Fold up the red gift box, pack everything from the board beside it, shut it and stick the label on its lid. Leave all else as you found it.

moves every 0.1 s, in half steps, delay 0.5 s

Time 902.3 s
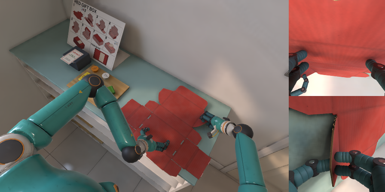C556 R589697349471574561434438543000t500486628i512504629m488503629e583646244 L527702326551567554423507564100t500559645i512441647m488442647e456637351

R464460450523464461500
R460468447523464461500m500494497e511476434
R457478444521468463500e507474433
R455488445520470464500e504478436 Lt500496501
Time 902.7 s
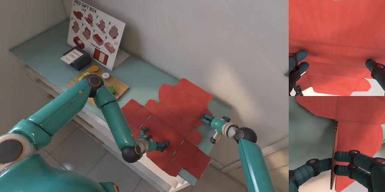C556 R585686344473570566416450519000t500486629i512504631m488502629e588641232 L527702326551567554423507564100t500559645i512441646m488442647e456637351

R455498445519470466500i500487491m500495498 Lt500496502
R455508445518472466500 Li500506502
R456514448518472464500
R457522450518474466500
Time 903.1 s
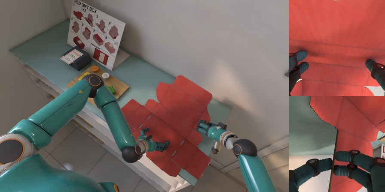C556 R576676332475565572403479486000t500486630i512505632m488501629e592637218 L527702326551567554424507564100t500559645i512441646m488442647e456637351

R459532453515476467500 Li500505501
R461538458515478467500
R464542463514478469500t500510495i500487489m500495498
R468542469512480470500
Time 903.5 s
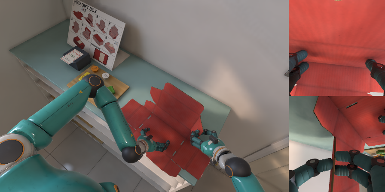C556 R567675320477560577407509465000t500486629i512504632m488501629e592632204 L527702326551567554423507564100t500560646i512442647m488442647e456637351

R472542476511482474500 Lt500495500
R478538484509486478500 Li500505500
R484532491506490483500t500509498
R488524498504492487500
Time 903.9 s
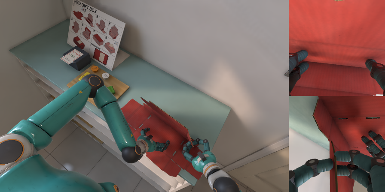C556 R559680309479555581419537454000t500486628i512504633m488501629e590631193 L527702326551567554424507564100t500560646i512442647m488442647e456637351

R492514504
R495510509499498497500i500486488
Lt500494501
R497506510
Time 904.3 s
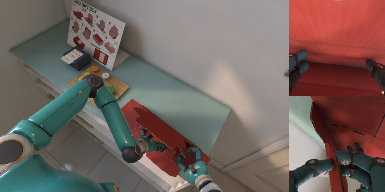C556 R554687303479551583434555449000t500486627i512505633m488503630e589635187 L527702326551567554424507564100t500560645i512442646m488442647e456637351

R498506508
R498506508499500497500t500508499i500485487m500492496 Li500505502
R497506510
Lt500493501
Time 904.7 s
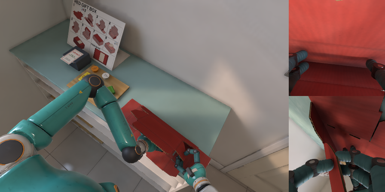C556 R553689302479550584438559449000t500486627i512505633m488503631e588637186 L527702326551567554423507564100t500560645i512442646m488442647e456637351

R497506510
R495506509
Rt500507500i500485486
R497506510 Li500506501
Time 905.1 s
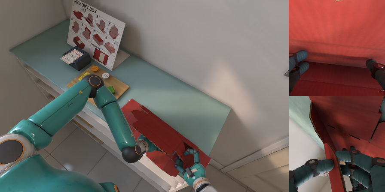C556 R553690302479550584438560449000t500486627i512505633m488503631e588638186 L527702326551567554423507564100t500560645i512442646m488442647e456637351

R497508510499498497500
hold
hold
R500500513496502501500 Lt500492502
R512478527491506510500
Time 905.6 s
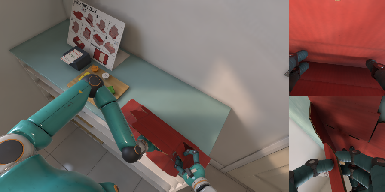C556 R553690302479550584438560449000t500486627i512505633m488503631e588638186 L527702326551567554424507564100t500560645i512442647m488442647e455637351

R526456544486508517500t500506501
R540446559484508516500
R548450566485506514500
R554458572486504510500t500509497m500497499
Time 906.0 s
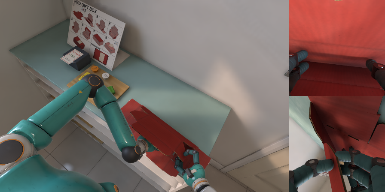C556 R553690302479550584439561449000t500486627i512505632m488503631e588638185 L527702326551567554423507564100t500560645i512442647m488442647e455637351

R557466577487502508500
R554480579488504511500 Lt500492501
R551488576488506511500t500512494i500489492
R546498566491506510500t500513493i500491494
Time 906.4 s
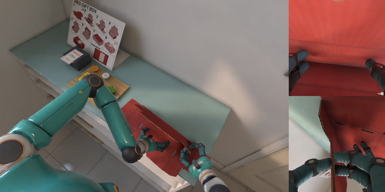C556 R558682308479554582432551448000t500485630i512501629m488499629e590629192 L527702326551567554423507564100t500559646i512442647m488442647e456637351

R536502552492506510500t500513492i500493496
R522496528496506505500
Rt500514490i500494497
hold
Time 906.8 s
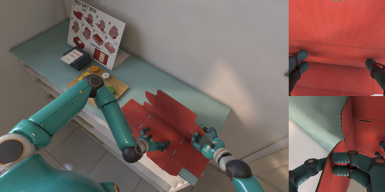C556 R570676322476560576426540446001t500483633i512500627m488500629e592628205 L527702326550567555423507563100t500559646i512442647m488442647e456637351

Ri500495498 Lt500493500
R507498504t500511493i500496499m500496499 Lt500491500i500507500m500504500
Rt500503498i500499500m500499500 Lt500487500i500512500m500511500
R506498500t500499500i500501500m500501500
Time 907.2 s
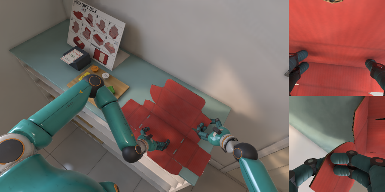C556 R576677332474564573422530445002t500482634i512499626m488501630e592633215 L527702326550567555422507563099t500559646i512442647m488442647e456637351

R506492494t500498499i500502500m500502500 Lt500490501i500507501m500503500
R507484484t500496499i500503500m500503500 Lt500476500i500518501m500511500
R514470458498500499500t500496499i500504500m500506500 Lt500463496i500529499m500521498
R514458431495498496500t500492496i500516501m500517500 L499518497t500460494i500532498m500524497
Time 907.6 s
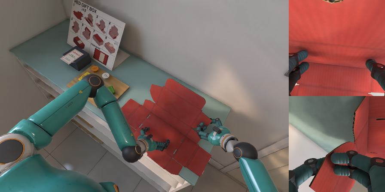C556 R577677332475564573422531446002t500482634i512500626m488502630e592633215 L527702327551567555423507563099t500559645i512443647m488444647e456637351

R489470417487492489500t500487496i500524503m500522501 L499502504496498505500t500470493i500533497m500520497
R461492414478488482500t500490498i500521503m500520501 L495484515494496511500t500517503i500507500m500490501
R446506415476488477500t500496499i500515502m500514500e489452456 L501478530486496518500t500529505i500492501m500480502
R439512415474488477500m500507500e489454463 L507478536475498525500
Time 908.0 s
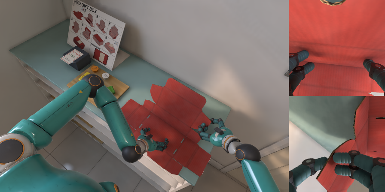C556 R578674330475563573422532447009t500478634i512503627m488504630e592631213 L527702326551567554423507563082t500550645i512445646m488456647e456637351

R433520423472488476500 L505486535467500529500
R424532437470490476500t500501500 L503492535467502531500
R418544463472494476500t500501499 L503494537467502531500
R415554485476500477500 L505494537465502531500
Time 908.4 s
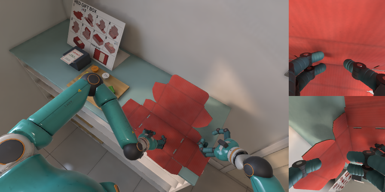C556 R574669311479573565428533439042t500467631i512525630m488525631e591623200 L527700327548571552422508562042t500528644i512467646m488469646e455636352

R416560506480504479500 L505496535465502529500
R418562519483506480500 L503500535467502529500
R419562524485508482500 L501512534467502529500
R420562526485508482500 L501518530471502524500
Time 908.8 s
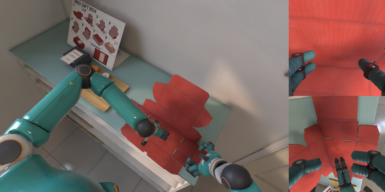C556 R559674296490587547439532427046t500468630i512530630m488530631e590616196 L528698335530590533420504560074t500546645i512455647m488455647e450628355

R419564528485508480500 L501514517483502513500
R426558526487506483500
R453534514492504491500
R484512503
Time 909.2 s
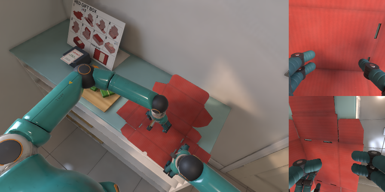C556 R541687297505594535442531425045t500468629i512530630m488530631e591625220 L528697342509599509420502561075t500547645i512455647m488455647e450627354

R500502500500500500500
hold
hold
hold
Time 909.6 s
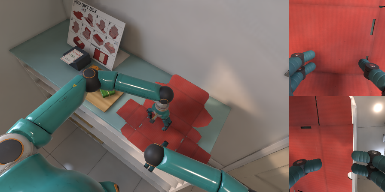C556 R527699302518595525442531425045t500468629i512530630m488530631e581637251 L528700345500600498421501561075t500547645i512455647m488455647e454630352

hold
R499502497 L498502499
hold
hold
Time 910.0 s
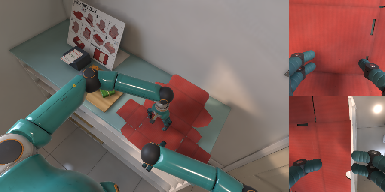C556 R525700303519595524442531425045t500468629i512530630m488530631e579638254 L528700345500600498421501561075t500547645i512455647m488455647e454630352

hold
R499520502503500497500 L499514502
R499538504506500496500 L499526502
R497542501511500493500 L499532502499500502500e505510497
R501532503514500490500e494518506 L499526502
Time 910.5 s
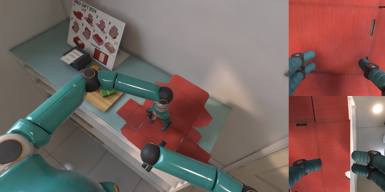C556 R525700302519595524442531425045t500468629i512530630m488530631e580638254 L528700345500600498421501561075t500547645i512455647m488455647e454630352

R511520510 L499528504
R518504521
R517486520497500503500 Li500498500m500498501
R511470516494500504500 Lt500499501
